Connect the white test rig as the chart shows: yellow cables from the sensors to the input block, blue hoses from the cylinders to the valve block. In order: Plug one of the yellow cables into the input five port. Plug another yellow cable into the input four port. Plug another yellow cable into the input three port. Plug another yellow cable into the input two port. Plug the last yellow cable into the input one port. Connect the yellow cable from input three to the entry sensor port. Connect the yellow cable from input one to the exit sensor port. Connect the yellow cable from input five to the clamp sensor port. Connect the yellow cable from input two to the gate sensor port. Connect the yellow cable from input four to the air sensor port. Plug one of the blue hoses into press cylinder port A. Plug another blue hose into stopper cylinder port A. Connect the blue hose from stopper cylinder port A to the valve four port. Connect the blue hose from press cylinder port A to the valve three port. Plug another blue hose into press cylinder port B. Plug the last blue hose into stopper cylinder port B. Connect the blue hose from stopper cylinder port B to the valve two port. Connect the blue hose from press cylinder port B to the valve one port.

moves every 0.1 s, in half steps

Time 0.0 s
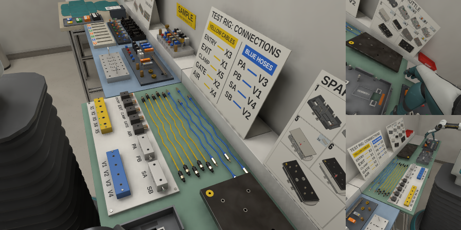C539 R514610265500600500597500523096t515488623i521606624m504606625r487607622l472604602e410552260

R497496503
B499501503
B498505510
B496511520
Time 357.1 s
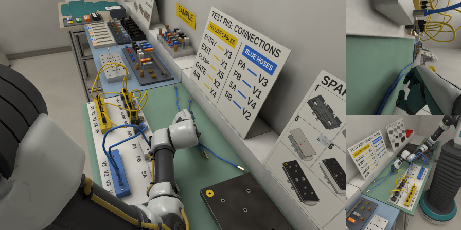C539 R520652415559564549436500577008t519530606i518564608m506543574r490540566l479540559e495611296

R500482500
hold
hold
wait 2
R510468498494510510500
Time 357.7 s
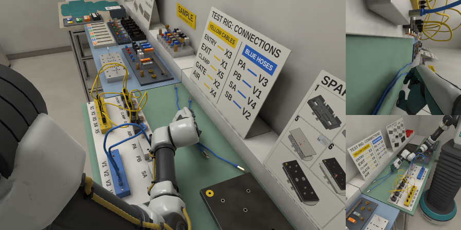C539 R520650415559564549436500577008t518530606i518564608m506543574r490540566l479540559e496610296

R520436496490522521500
R521404492486536531500
R514398481485546532500
R509394471488556532500
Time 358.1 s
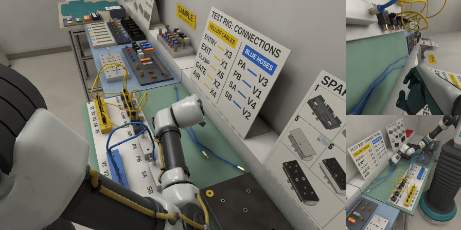C539 R524636412555577531454497589008t518530606i518564608m506543574r490540566l479540559e505604298

R509402465492564527500
R513422467497568524500
R516450469503570521500
R521488470506570521500
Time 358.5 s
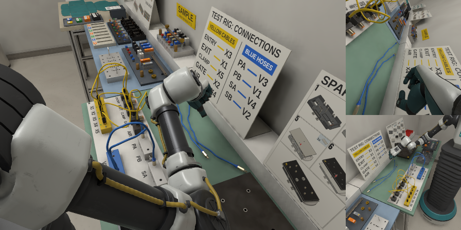C539 R526622405549587507496495600008t518530606i518564608m506543574r490540566l479540559e509601301

R521518473506570521500
R524548473503570521500
R524568473500570518500
R525582474498564514500
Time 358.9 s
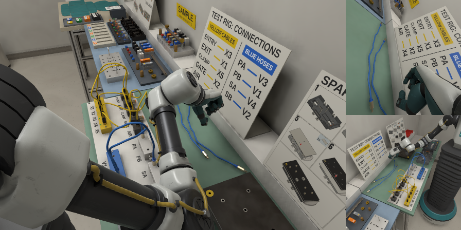C539 R531630399534593489543495590008t518530606i518564608m506543574r490540566l479540559e503605304

R524586476498558509500
R517578478496548505500
R509566481496538502500
R501546487496526499500
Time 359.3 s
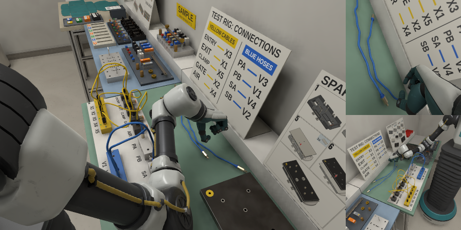C539 R534645394524594477571500571008t518530606i518564608m506543574r490540566l479540559e495609308

R495530490498516499500
R493514496498508499500
hold
hold
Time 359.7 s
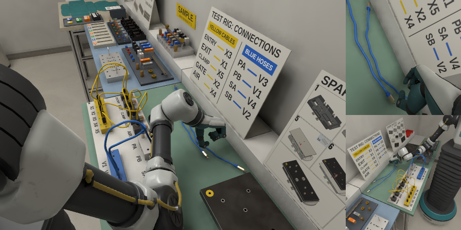C539 R534650393522594474576500565008t518530606i518564608m506543574r490540566l479540559e491610310

hold
hold
R488504492500512500500
R479512484500522500500
R473516482502530501500
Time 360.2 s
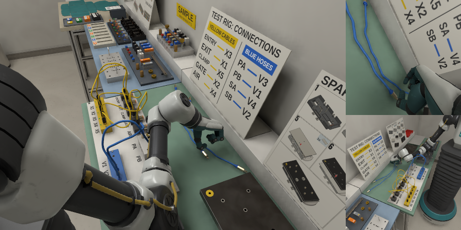C539 R531652391520594472582500558008t518530606i518564608m506543574r490540566l479540559e489611311

R478516486500528500500
R482522490500520500500
R487530494
R493528496
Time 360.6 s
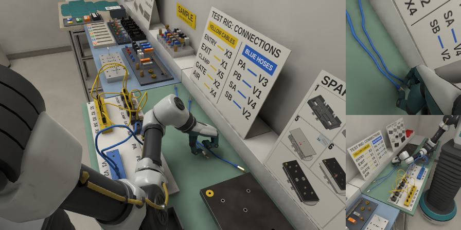C539 R528657389516594470588500548008t518530606i518564608m506543574r490540566l479540559e484612312

R497522497
R498512499
R498508499
hold
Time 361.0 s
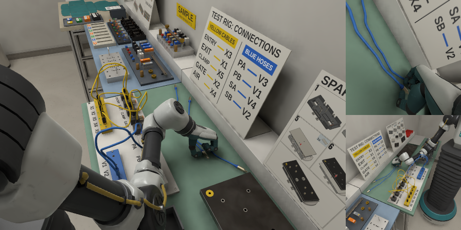C539 R528660389516594470588500548009t518530606i518564608m506543574r490540566l479540559e483613312

hold
hold
R497498500t500503500i500497500
R496496502t500505500i501495500
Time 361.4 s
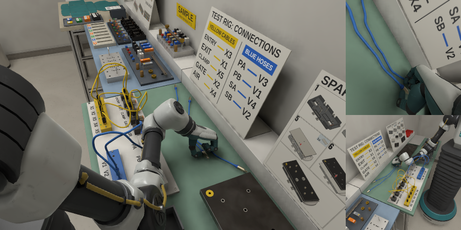C539 R528659390516594470588500548007t518531606i518563608m506543574r490540566l479540559e483613312

hold
Ri501495500
Ri500495500
R496498499t500501500i500495500
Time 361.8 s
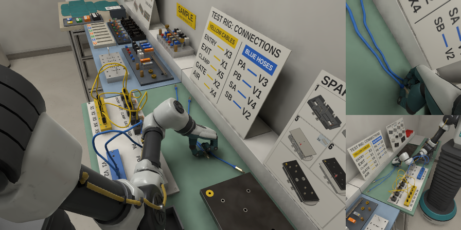C539 R528659390516594470588500548001t518535606i518559608m506543574r490540566l479540559e483613313

Rt500497500i500499500
R496498499t501507496i502491495m500500499r500500499l500500499
R496494499t502516490i504484489m500500497r500500497l500500497
R497486500t503522486i505480485
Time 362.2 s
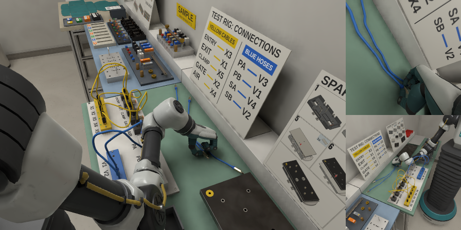C539 R528659390516594470588500548001t518535606i518557608m506544572r490540564l479540557e483613313

R498476499m500500497r500500497l501500498
R500466500t503522485i505479485m500500497r500500497l501501498
R498462499m500500497l500501498
R498464499t502523484i505480486m500500497r500500497l500500498
